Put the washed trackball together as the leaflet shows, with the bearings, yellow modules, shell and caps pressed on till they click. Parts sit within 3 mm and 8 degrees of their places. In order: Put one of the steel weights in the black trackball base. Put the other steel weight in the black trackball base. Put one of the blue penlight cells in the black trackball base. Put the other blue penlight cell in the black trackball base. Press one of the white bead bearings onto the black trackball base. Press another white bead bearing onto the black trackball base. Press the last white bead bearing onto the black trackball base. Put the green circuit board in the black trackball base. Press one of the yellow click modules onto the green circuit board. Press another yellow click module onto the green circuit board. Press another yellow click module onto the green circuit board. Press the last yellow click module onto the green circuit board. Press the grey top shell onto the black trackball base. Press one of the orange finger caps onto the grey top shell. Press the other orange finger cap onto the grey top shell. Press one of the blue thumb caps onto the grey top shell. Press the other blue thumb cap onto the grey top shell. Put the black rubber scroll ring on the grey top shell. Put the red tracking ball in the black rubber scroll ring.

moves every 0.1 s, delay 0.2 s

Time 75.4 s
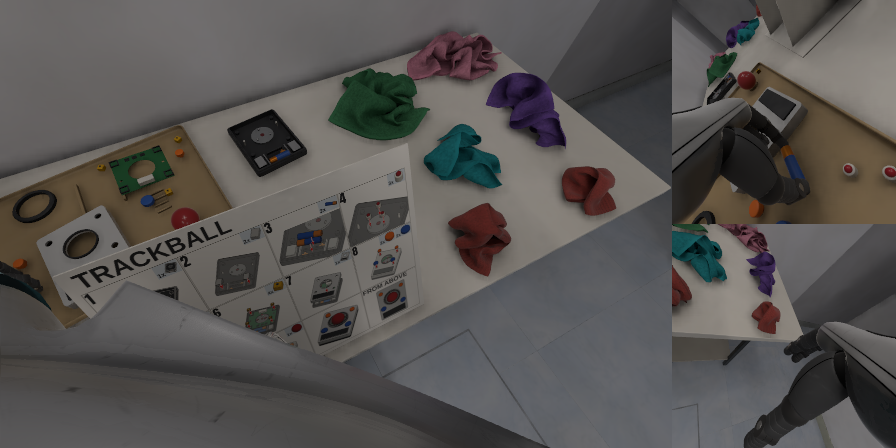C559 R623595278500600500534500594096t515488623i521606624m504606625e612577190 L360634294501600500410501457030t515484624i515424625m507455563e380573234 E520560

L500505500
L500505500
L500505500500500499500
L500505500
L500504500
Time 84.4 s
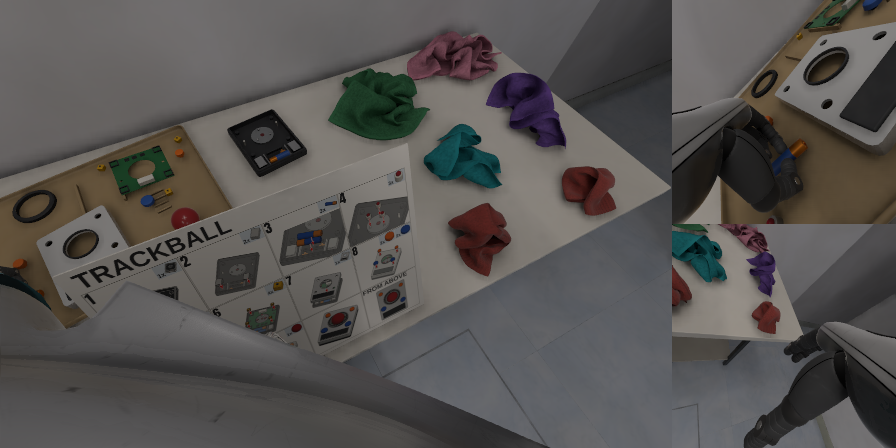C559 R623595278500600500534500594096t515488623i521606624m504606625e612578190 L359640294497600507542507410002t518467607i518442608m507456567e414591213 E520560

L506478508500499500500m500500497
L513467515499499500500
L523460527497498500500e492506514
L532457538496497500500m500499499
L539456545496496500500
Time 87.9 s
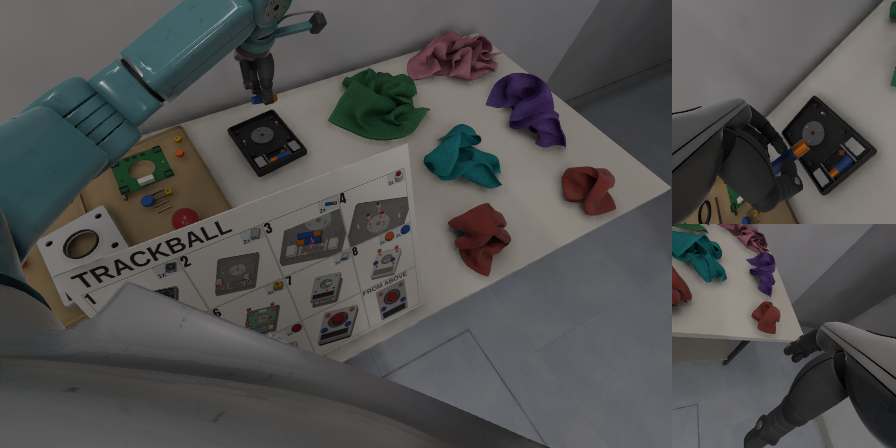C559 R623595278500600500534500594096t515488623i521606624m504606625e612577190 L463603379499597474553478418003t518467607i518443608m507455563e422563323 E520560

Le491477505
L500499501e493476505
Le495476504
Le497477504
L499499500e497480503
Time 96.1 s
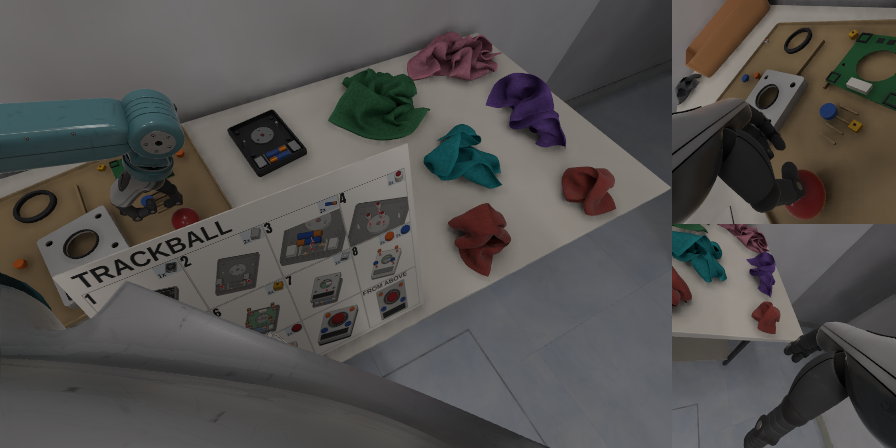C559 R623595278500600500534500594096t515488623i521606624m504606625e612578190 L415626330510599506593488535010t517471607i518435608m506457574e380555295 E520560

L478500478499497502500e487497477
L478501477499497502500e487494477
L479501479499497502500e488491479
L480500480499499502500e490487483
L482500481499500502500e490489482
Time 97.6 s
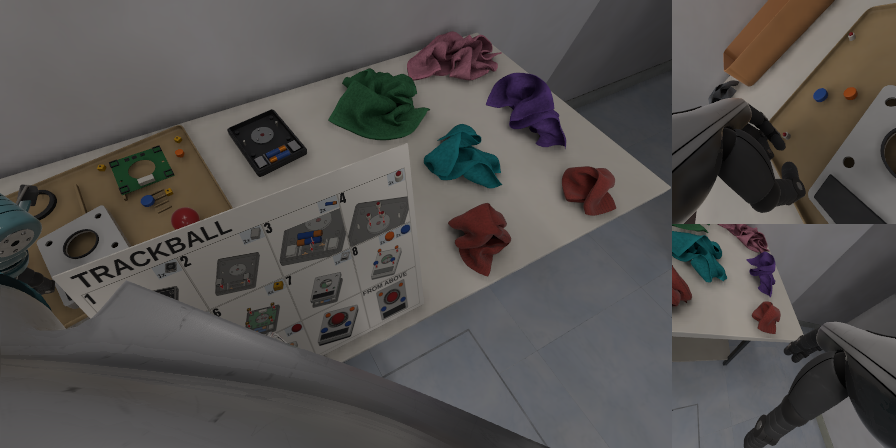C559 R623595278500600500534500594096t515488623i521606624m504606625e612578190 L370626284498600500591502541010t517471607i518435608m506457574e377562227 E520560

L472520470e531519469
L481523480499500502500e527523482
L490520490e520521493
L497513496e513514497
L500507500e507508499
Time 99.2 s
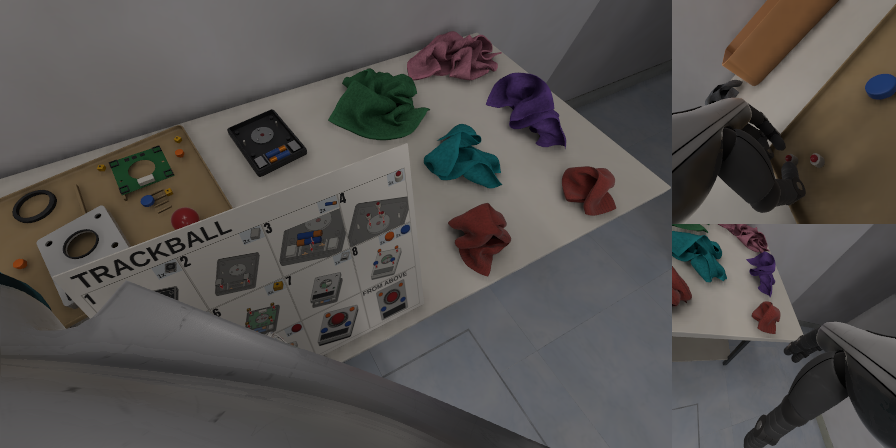C559 R623595278500600500534500594096t515488623i521606624m504606625e612578190 L355639270494600497591507541010t517471607i518435608m506457574e396577212 E520560

hold
hold
Lt500495500i500505500
hold
Li501505500
Lt500498500i501506500
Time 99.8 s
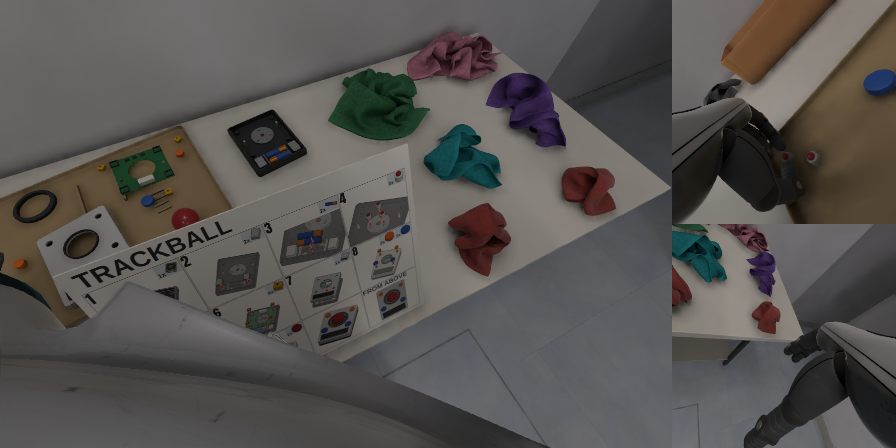C559 R623595278500600500534500594096t515488623i521606624m504606625e612578190 L355640270493600497591507541005t517468607i518439608m507457574e396577212 E520560

Li501506500
Lt500498500i500506500
Lt500500498i500502498
Lt501498497i501503497m500500498
Lm500500497
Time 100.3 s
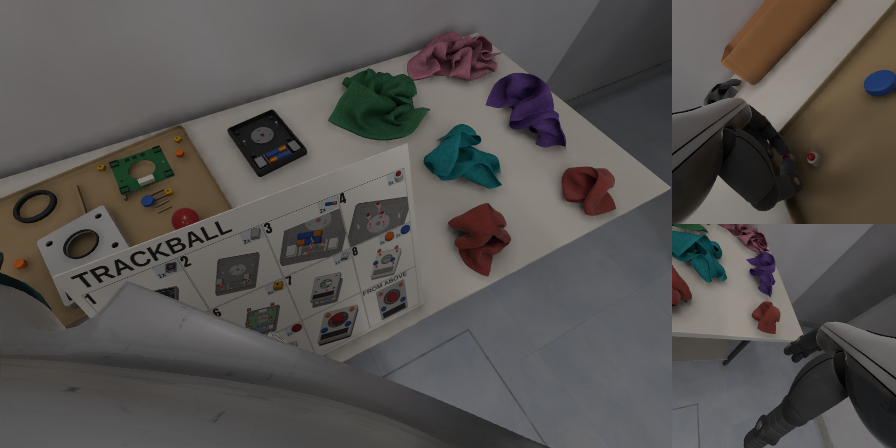C559 R623595278500600500534500594096t515488623i521606624m504606625e612578190 L355640270493600497591507541001t517466607i518444609m507457574e396577212 E520560

Lt501495499i501504499
Li501505498m500500497
Lt500495498i501506497m500500497
Lt500494498i501506497m500500497
hold
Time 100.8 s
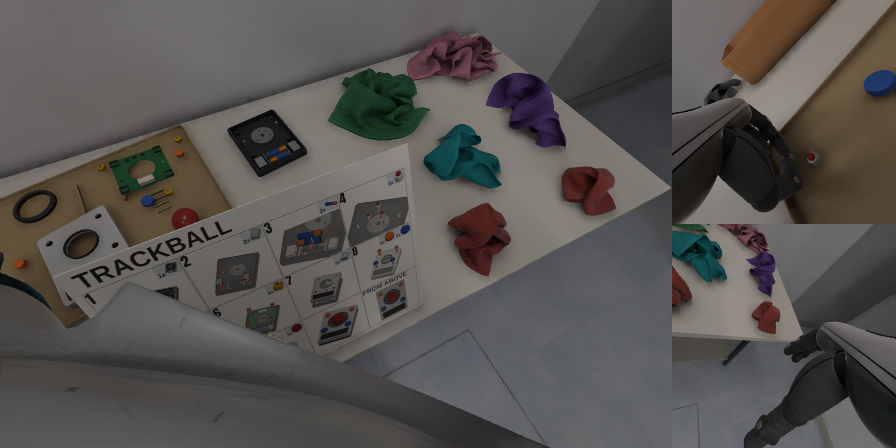C559 R623595278500600500534500594096t515488623i521606624m504606625e612578190 L355640270493600497591507541000t518466606i519444608m507457569e396577212 E520560

L500500500t500493497i501508496m500499498
L500499500
L500498500t501492496i501509495m500500497
L500497500
L500495500t501491495m500499497
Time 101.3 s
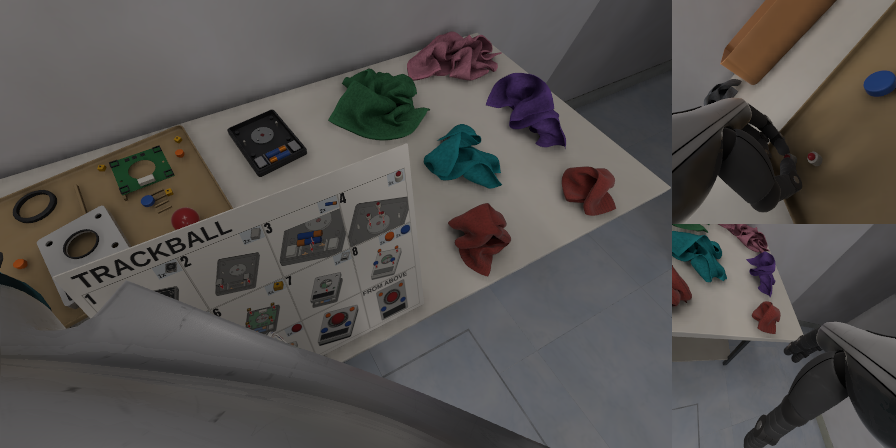C559 R623595278500600500534500594096t515488623i521606624m504606625e612578190 L355639270494600497591507541001t518466607i519444609m507456566e396577212 E520560

L502488502
L506479507
L514477518
L523485529e490511522
L527493535e490516530
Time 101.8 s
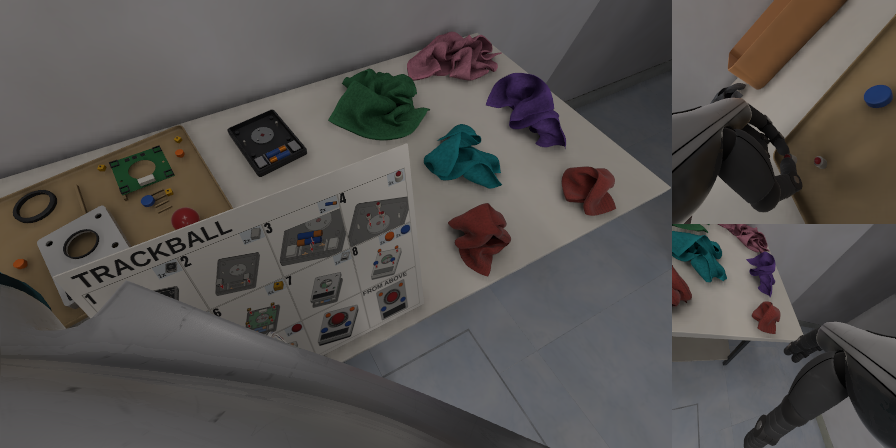C559 R623595278500600500534500594096t515488623i521606624m504606625e612578190 L358632274493600497591507541001t518466607i519444609m507455563e395577214 E520560

L526498534e492517533
L525499532e476498536
L526500533501500499500e451466548
L529500537e445451567
L533501541e461459580
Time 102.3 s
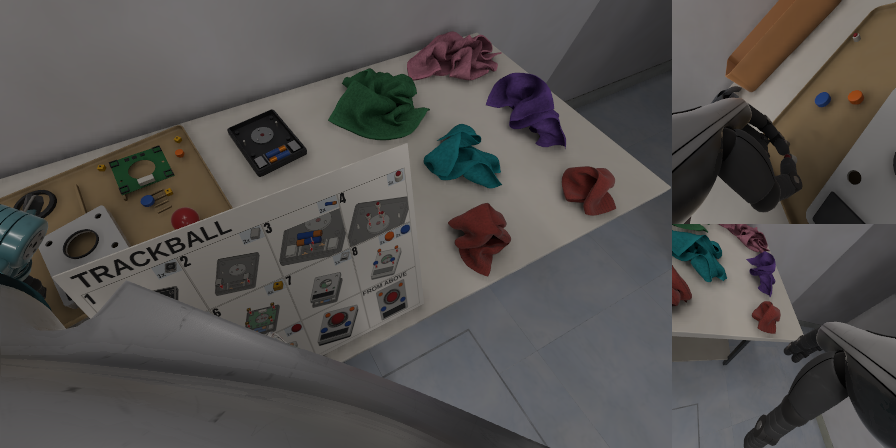C559 R623595278500600500534500594096t515488623i521606624m504606625e612577190 L372630292493600498591507540001t518466607i519444609m507455563e382576233 E520560

L534500541e482475578
L532499539499499499500e496485568
L529499536e505491559
L525499532500500499500e509494549
L523500529e510495541
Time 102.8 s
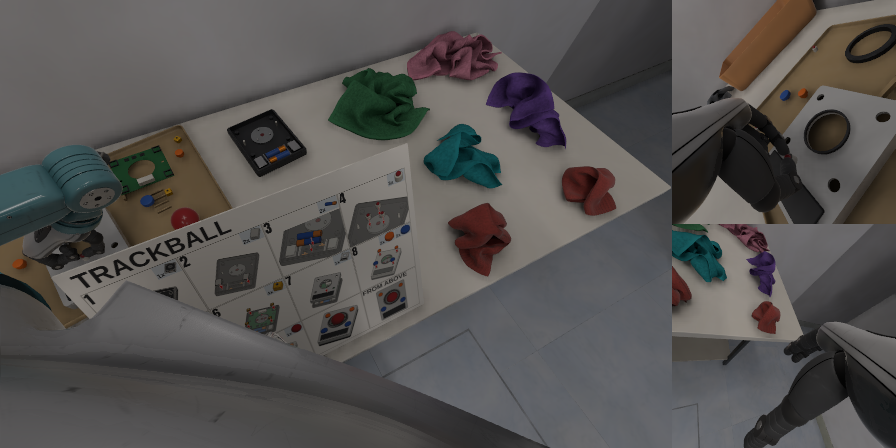C559 R623595278500600500534500594096t515488623i521606624m504606625e612577190 L389630313493600497591508541001t518466607i519445609m507455563e373563271 E520560

L523500528e512497537
L522499528e515498535
L523499529500502499500e516498533
L524499530501504499500e518498532
L526500532501507500500e521500531
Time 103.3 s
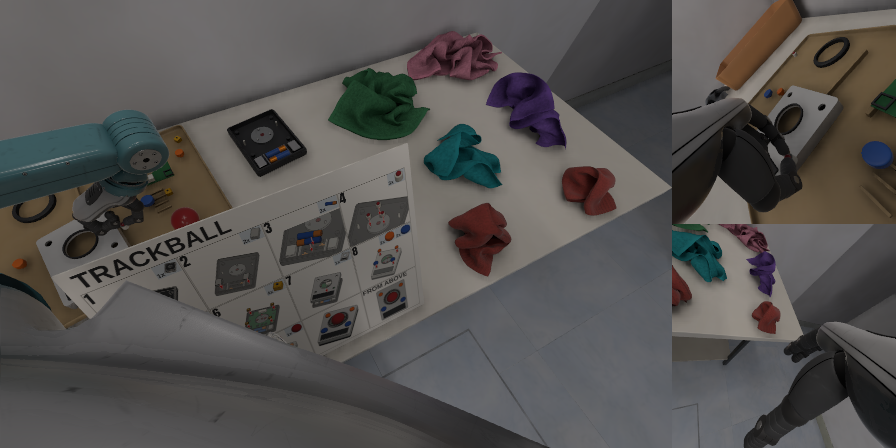C559 R623594278500600500534500594096t515488623i521606624m504606625e612577190 L401629328493600497591508540001t518466607i519445609m507455563e380562291 E520560

L531500539500515500500e526503532
L538499547500525499500e530507530
L541499551501535499500e528508525
L541499550501541500500e525505520
L540499550501543500500e521501517
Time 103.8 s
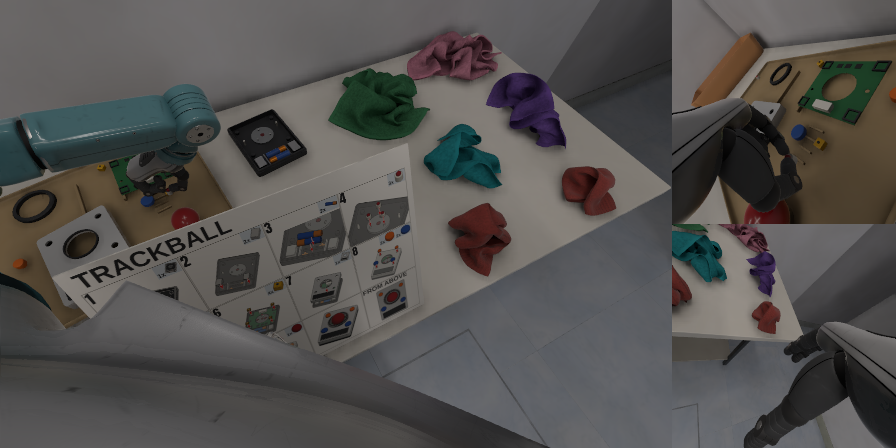C559 R623595278500600500534500594096t515488623i521606624m504606625e612577190 L419629350493600499600507505001t518466607i519445609m507455563e394565307 E520560

L540499550501544500500e518498514
L540500550501544500500
L540500549501544499500
L537501545501540499500
L531502538501535499500
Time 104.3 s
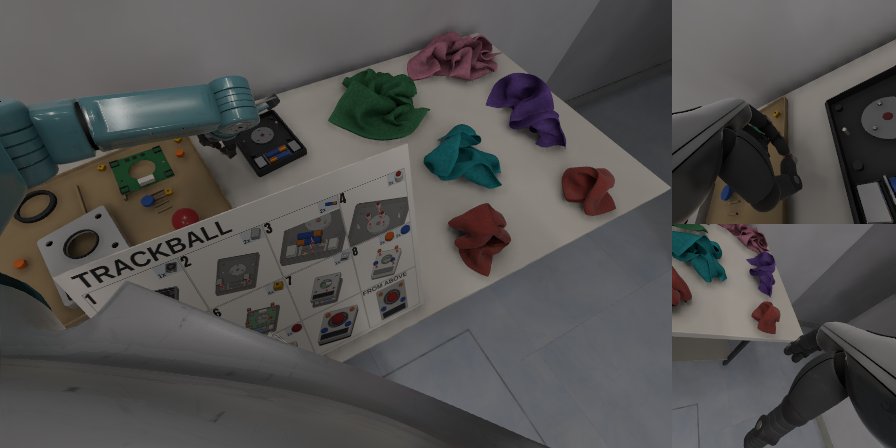C559 R623595278500600500534500594096t515488623i521606624m504606625e612578190 L440629377494600504573507432001t518466607i519445609m507455563e405564315 E520560

L522506527501525499500
L513509517501516499500
L507508508501508499500
L502506502
hold
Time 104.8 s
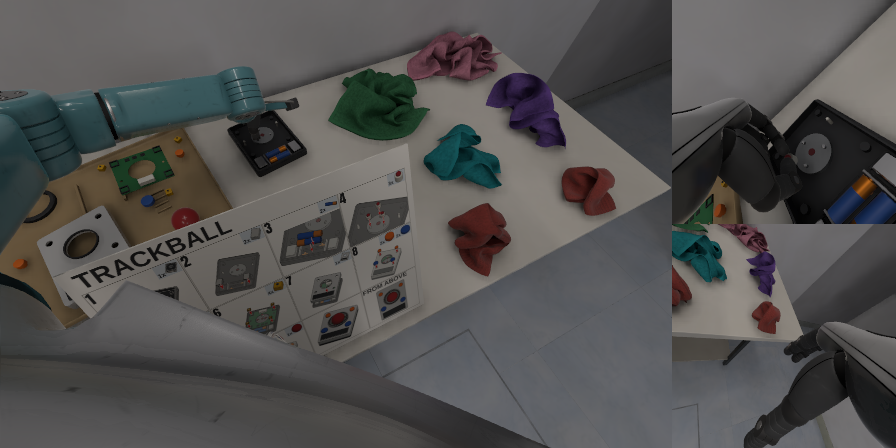C559 R623595278500600500534500594096t515488623i521606624m504606625e612578190 L451632390497600507540507409001t518466607i519445609m507455563e409565317 E520560

hold
hold
L500501500
L501502499499500500500
L501504499
L500505499499500500500
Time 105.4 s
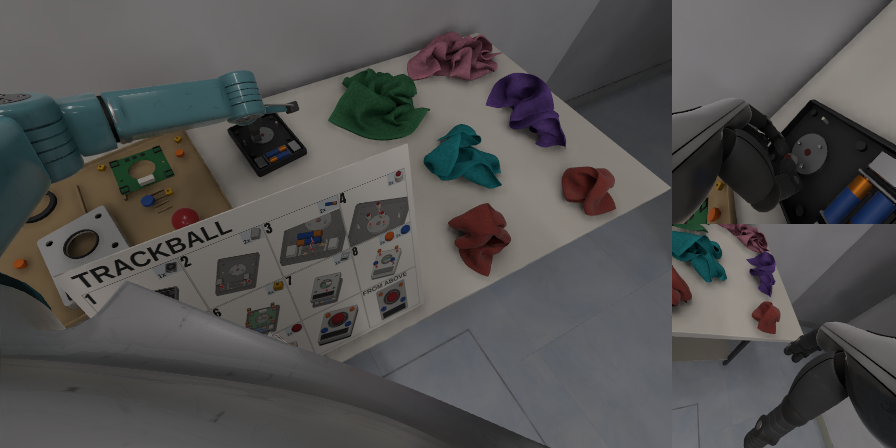C559 R623595278500600500534500594096t515488623i521606624m504606625e612578190 L451633390497600507540507409001t518466607i519445609m507455563e410566317 E520560

L500505500
L501504500
L500504500
L500505500
L500505500
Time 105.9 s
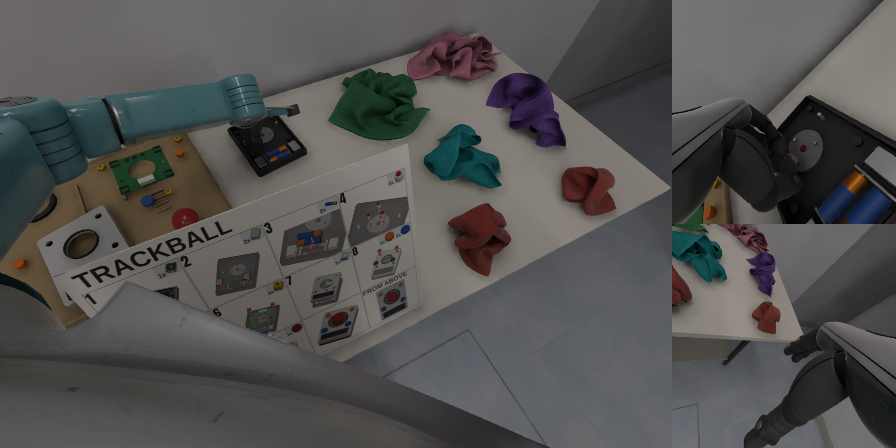C559 R623595278500600500534500594096t515488623i521606624m504606625e612578190 L451636390497600506540506409001t518466607i519445609m507455563e410567317 E520560

L500504500
L500504500
L500505499
L500506499
hold
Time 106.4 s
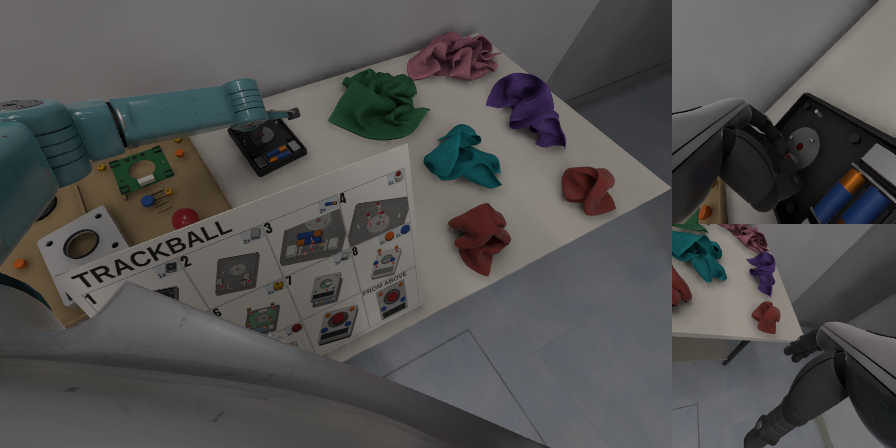C559 R623595278500600500534500594096t515488623i521606624m504606625e612578190 L451638390497600506540506409001t518466607i519444608m507455563e411567317 E520560

L501504499
hold
L500500500500500500500
hold
hold
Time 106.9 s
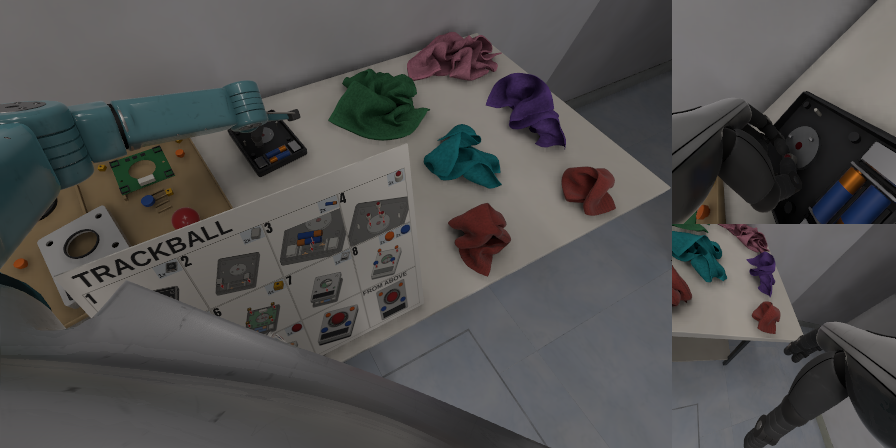C559 R623595278500600500534500594096t515488623i521606624m504606625e612578190 L451638390498600506541507409001t518466606i519444609m507455563e411568317 E520560

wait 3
L501501499t501493497i501508496
L501501499499501500500t500497499i500503499
Lt500501500i500499500
Lt500502500
Lt500503501i500498500
Lt500503500i500497500
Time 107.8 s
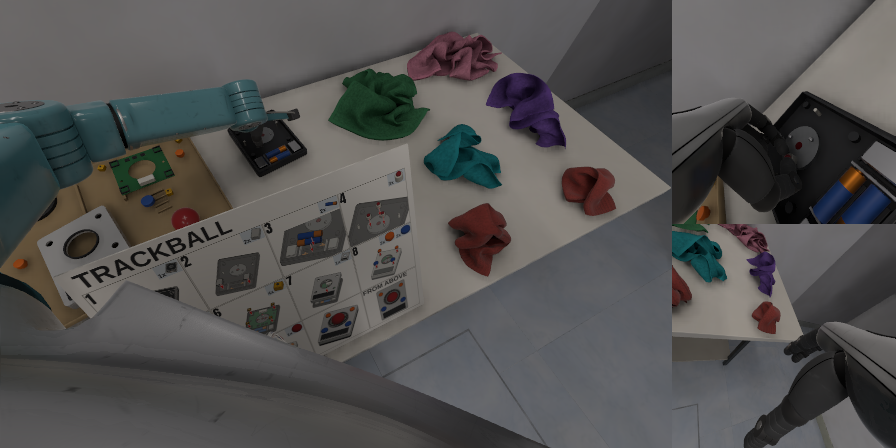C559 R623595278500600500534500594096t515488623i521606624m504606625e612578190 L451638390497600505540506408002t518466606i519444609m507455563e411568317 E520560

Lt500506501i499494500m500500501
L500500500t500504499i499491499m500501505
Lt500502499i499494499m500500506
Lm500500506
Li499500500m500500505
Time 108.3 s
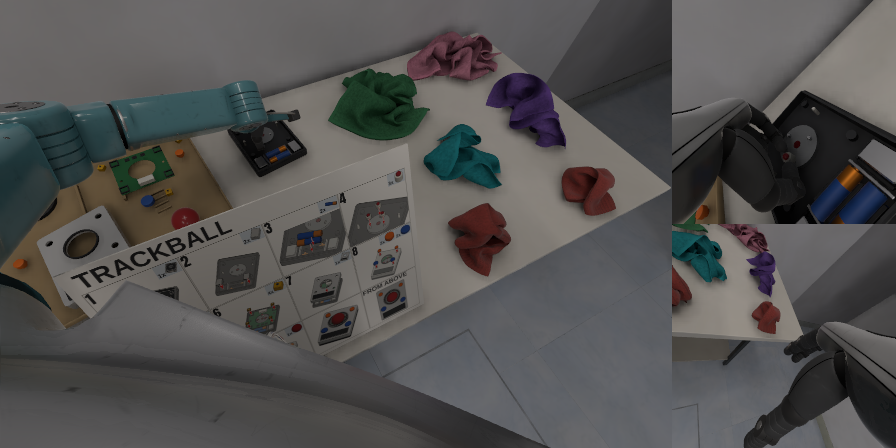C559 R623595278500600500534500594096t515488623i521606624m504606625e612578190 L451638389498600505540506408011t518472607i518436608m507456566e411568317 E520560

Lm500501505
hold
hold
L500495500
L500488500500499500500
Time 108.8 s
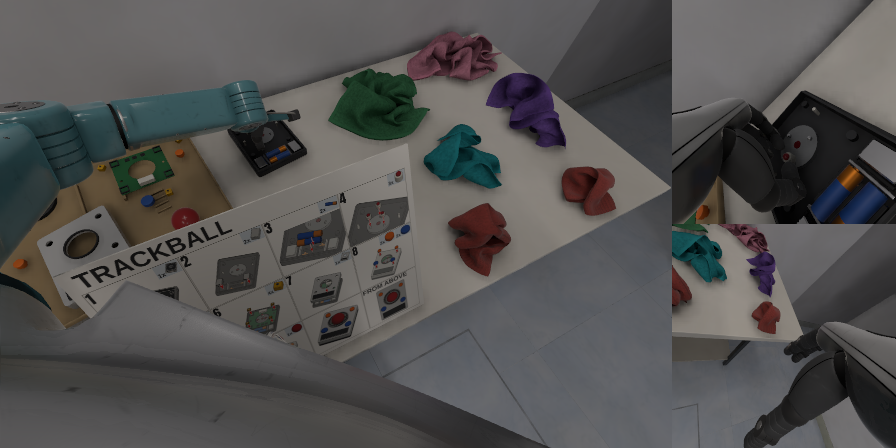C559 R623595278500600500534500594096t515488623i521606624m504606625e612578190 L451638389498600505540506408011t518471606i517434608m507456574e411568317 E520560

L500475500500496500500
L500463500500492500500
L500455500501488500500
L500453499500485500500
L501454500500485500500e507484510
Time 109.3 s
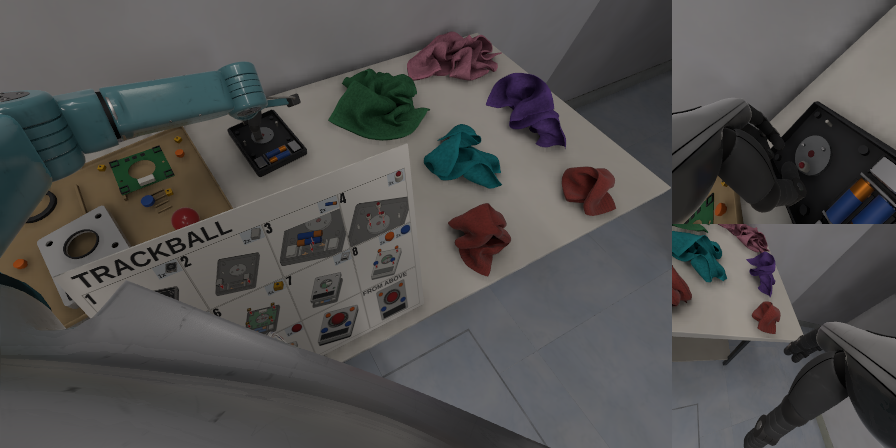C559 R623595278500600500534500594096t515488623i521606624m504606625e612578190 L451626390497600506547506412011t518471606i517434608m507456574e409563318 E520560

L501458500500487500500e508484510
L500470500500491501500
L500483500
L500493500500498500500
L500498500
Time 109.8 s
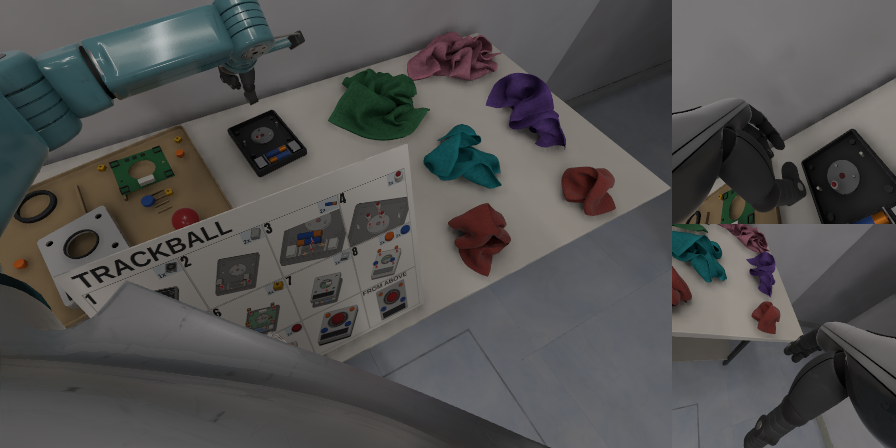C559 R623595278500600500534500594096t515488623i521606624m504606625e612578190 L451605389496600506565507425011t518471606i517434608m507456574e412557322 E520560

hold
hold
Le500494502
L501500500e499486504
Le498480505
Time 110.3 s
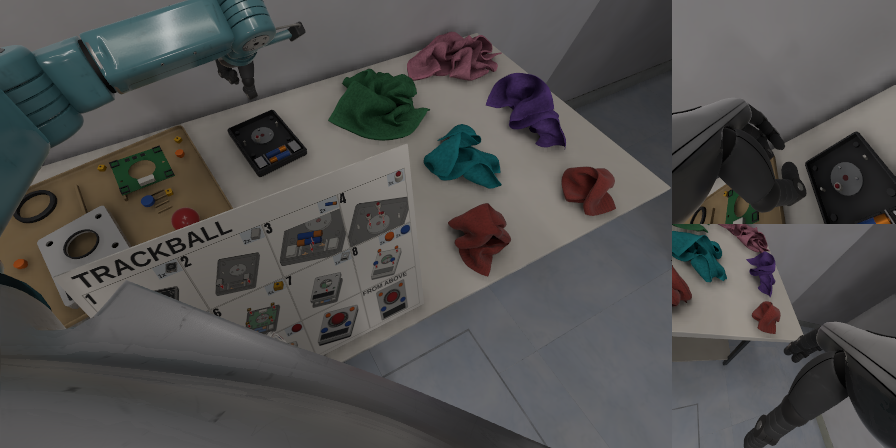C559 R623595278500600500534500594096t515488623i521606624m504606625e612578190 L451604389496600506566507425011t518471606i517434608m507456574e412556322 E520560

Le499478505
Le499477504
Le501478504
Le502479504
Le504479504
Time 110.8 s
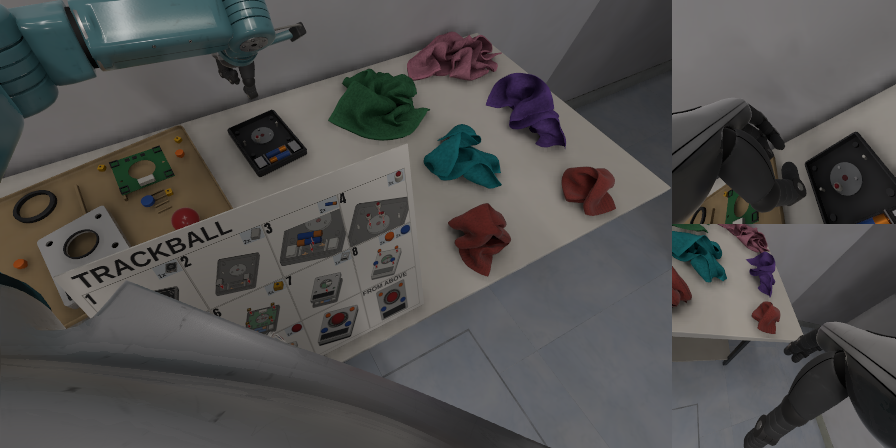C559 R623595278500600500534500594096t515488623i521606624m504606625e612578190 L451604389496600506566507425011t518471606i517434608m507456574e412545325 E520560

Le504479503
L500499501e506478503
Le507479503
L500499500e506483502
hold
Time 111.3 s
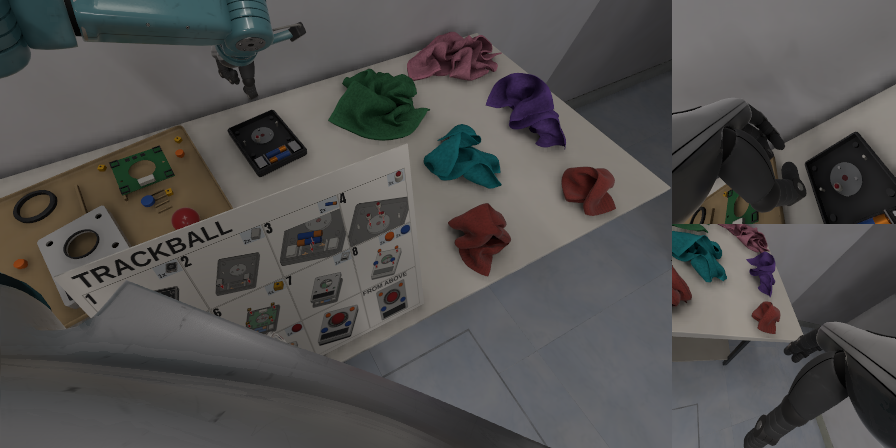C559 R623595278500600500534500594096t515488623i521606624m504606625e612578190 L452604390496600506566507425011t518471606i517434608m507456574e415533327 E520560

hold
hold
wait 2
L501501499
L502503498499501499500
L505505496498501498500e499506500
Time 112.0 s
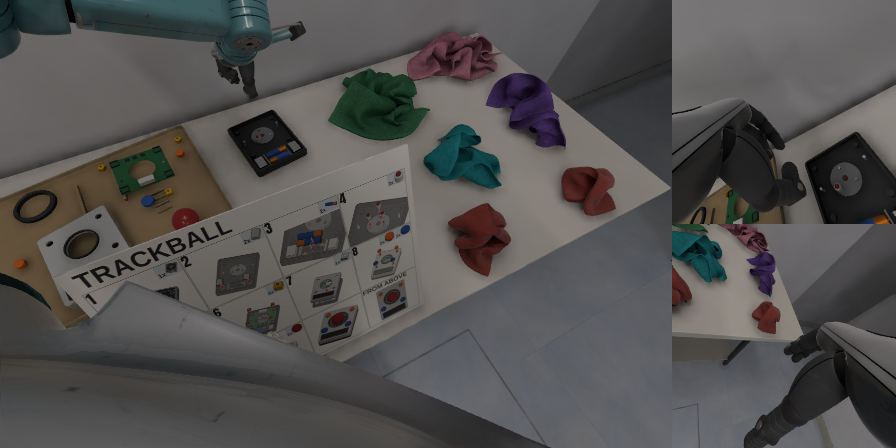C559 R623595278500600500534500594096t515488623i521606624m504606625e612578190 L451604389496600505566507425011t518471606i517434608m507456574e415531327 E520560

L507506494497501498500e499509500
L508508493497502497500e497509499
L510509491496503496500e495512498
L511510489495503495500e497515499
L512511488495502495500e495516497
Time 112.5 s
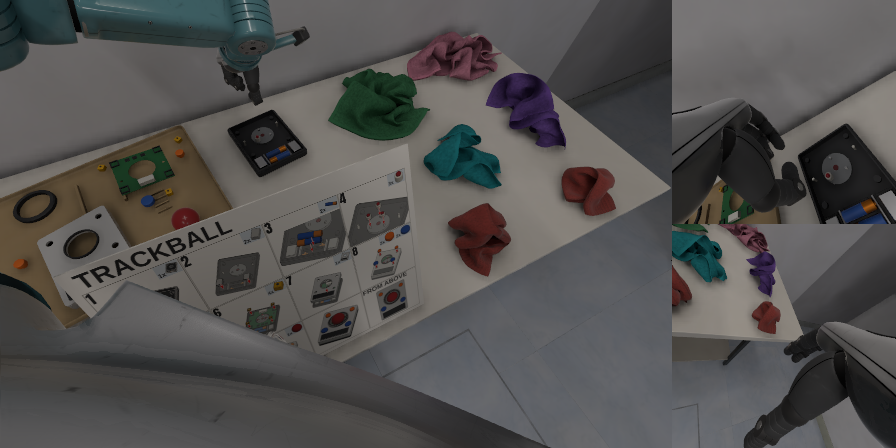C559 R623595278500600500534500594096t515488623i521606624m504606625e612578190 L455607386500600501564501423011t518471606i517434608m507456574e414536326 E520560

L512511488495502494500e494518496
L511511487494503494500e493520495
L509510486494502493500e492520494
L507509486494502493500e492521493
L505508487495502493500e490522491
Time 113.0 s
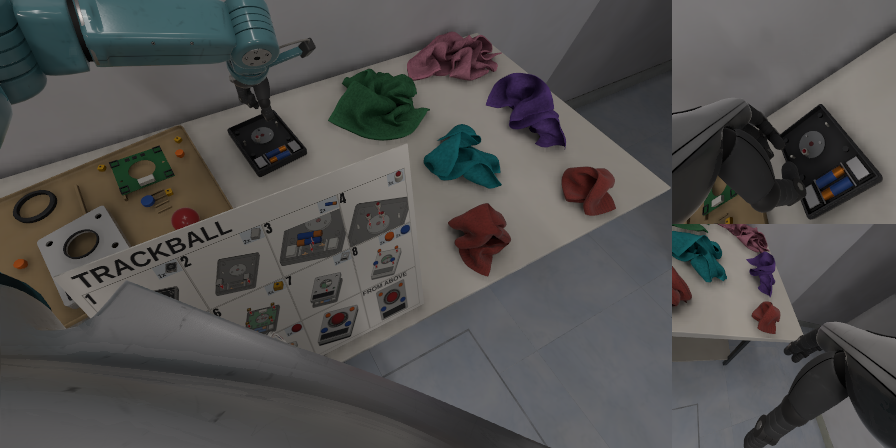C559 R623595278500600500534500594096t515488623i521606624m504606625e612578190 L461613379510599491560486421011t518471606i517434608m507456574e411546324 E520560

L502507487495501492500e489522489
L498506488495500492500e487522487
L493504489496500493500e487521486
L488503491496499493500e485520484
L484501492497498494500e485519483
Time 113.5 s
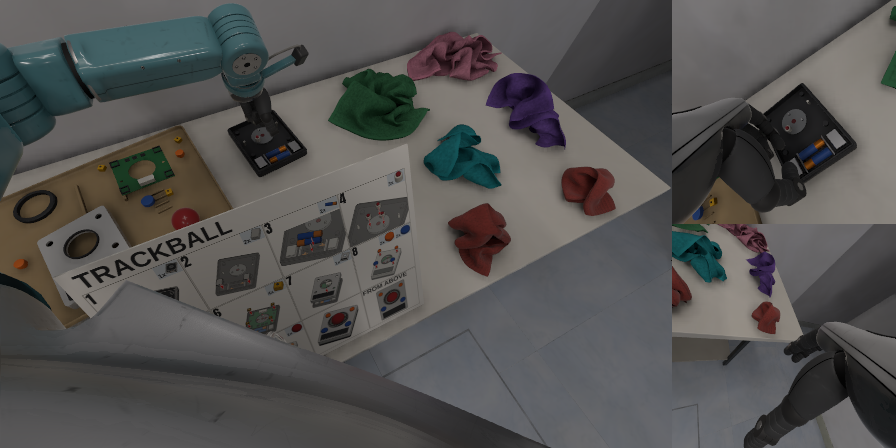C559 R623595278500600500534500594096t515488623i521606624m504606625e612578190 L463616372523595481555471422011t518471606i517434608m507456574e405557318 E520560

L479499493497497495500e484517481
L475498494498497495500e483515479
L470496494499497496500e482513478
L465495494500496498500e482511477
L462493495500496499500e482508477
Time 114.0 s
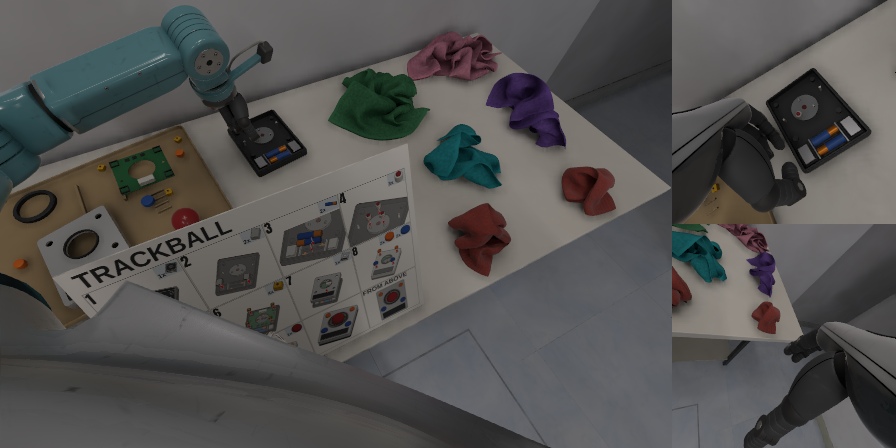C559 R623595278500600500534500594096t515488623i521606624m504606625e612578190 L453616368534591478555462426011t518471606i517434608m507456574e396566308 E520560

L459491495501496500500e482505477
L457489495502496501500e482502477
L456487494502496503500e483500478
L456484493502496504500e484498479
L456482493502496504500e484495479
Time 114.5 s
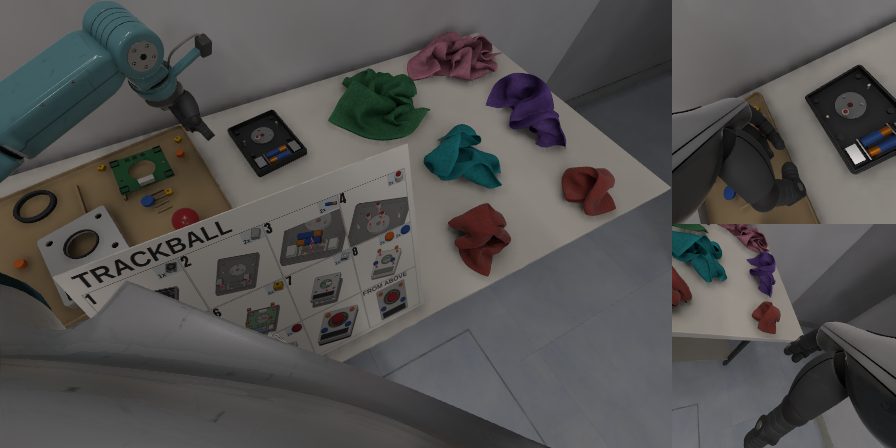C559 R623595278500600500534500594096t515488623i521606624m504606625e612578190 L431611365536592482560463429011t518471606i517434608m507456574e386568295 E520560

L457480492503497505500e485493480
L460478492503498506500e486492482
L463477492503498507500e487490484
L465476492503498508500e488488486
L468475493503499508500e489487487
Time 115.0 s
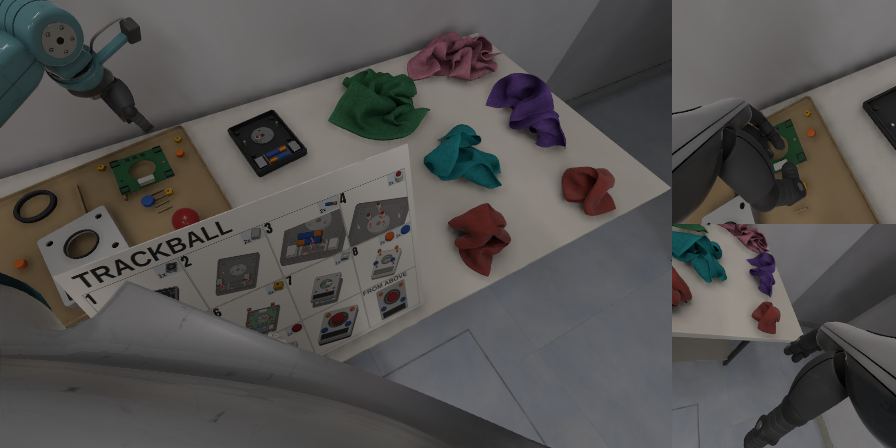C559 R623595278500600500534500594096t515488623i521606624m504606625e612578190 L408601361528595489567472431011t518471606i517434608m507456574e378564284 E520560

L472475493503500507500e491487489
L476475493502500507500e492487490
L479476494502500507500e493487492
L482477495502501507500e493488492
L485479495502501507500e494489494
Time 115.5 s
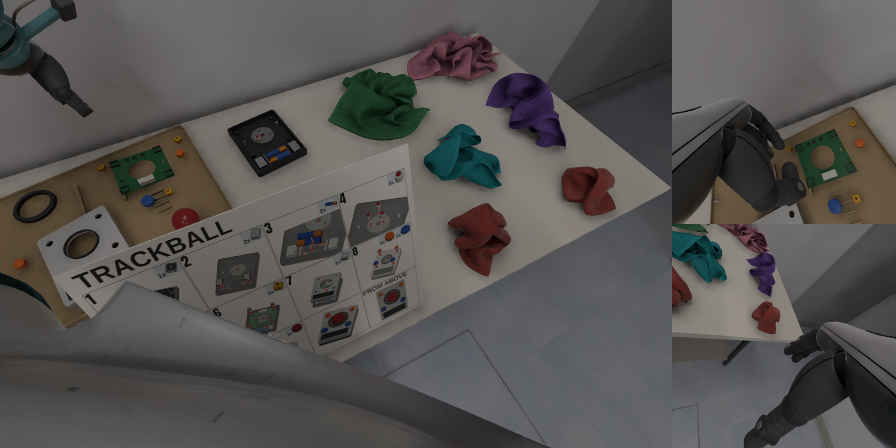C559 R623595278500600500534500594096t515488623i521606624m504606625e612578190 L392588358516599495571485431011t518471606i517434608m507456574e373558278 E520560

L487480496502501506500e495489495
L490482497501501505500e496489497
L492485497501501505500e497492497
L494488498501501504500e498494498
L495490498501501503500e498495497
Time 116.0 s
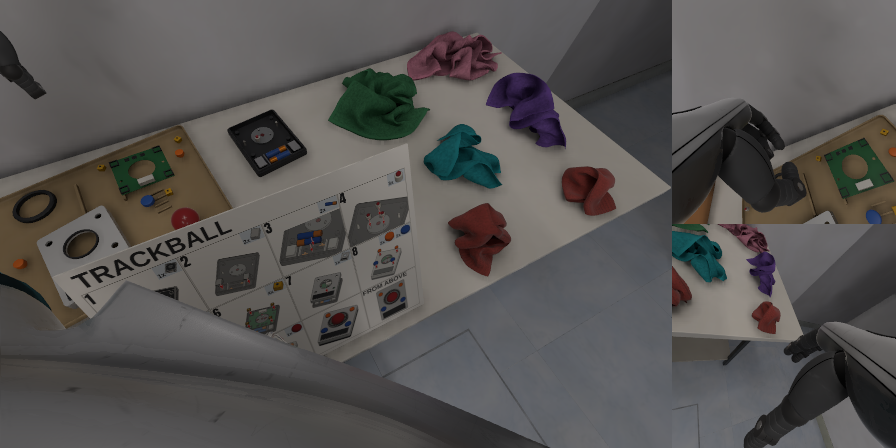C559 R623595278500600500534500594096t515488623i521606624m504606625e612578190 L384577356505600499570496429011t518471606i517434608m507456574e371553276 E520560

L497492499
L498496499500500501500
L499498500500500501500
hold
hold
